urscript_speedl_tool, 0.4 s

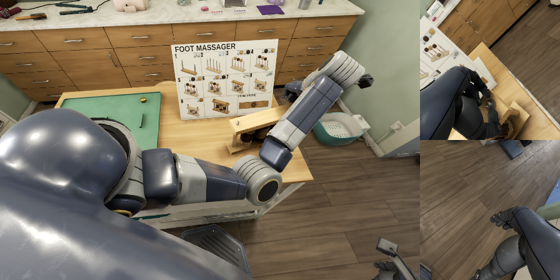R 408 558 -50, -20 98 -8, 91 21 35, 96, tips 15 -12 123, 21 106 124, 4 106 125, -13 107 122, -28 104 102. L 303 434 435, 0 100 -5, -4 -5 -100, 12, tips 18 -27 107, 18 -64 108, 6 -44 69, -10 -41 62, -22 -40 56. Base. Head 33 56. Camera 1446, 0 83 56, 100 0 0

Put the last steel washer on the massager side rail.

speedl(in_tool([0.000, 0.000, 0.000, 0.00, 0.00, 0.00]), a=5) # right
rq_move(0) # right
set_thumb([0.000, 0.000, 0.000]) # right
set_index([0.000, 0.000, 0.000]) # right
set_middle([0.000, 0.000, 0.000]) # right
set_ring([0.000, 0.000, 0.000]) # right
set_little([0.000, 0.000, 0.000]) # right
speedl(in_tool([0.001, 0.002, -0.009, 0.00, 0.00, 0.00]), a=5) # left
rq_move(209) # left
set_thumb([-0.002, 0.000, -0.001]) # left
set_index([0.000, -0.006, 0.001]) # left
set_middle([0.000, 0.000, 0.007]) # left
set_ring([0.000, 0.000, 0.007]) # left
set_little([-0.001, 0.000, 0.007]) # left
set_base([0.000, 0.000, 0.000])
set_head([0.00, 0.00])
